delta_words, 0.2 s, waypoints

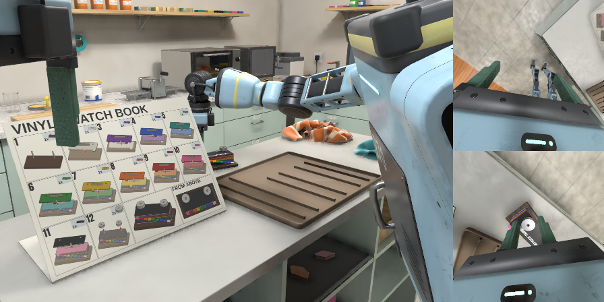R -84 372 1189, 0 100 -1, -5 1 100, 38. L -166 99 307, -1 100 0, 19 0 98, 110. Base. Camera 434, 0 30 95, 100 0 0

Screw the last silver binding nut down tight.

R ccw 26 L down 1 tipaway 0 B500500500
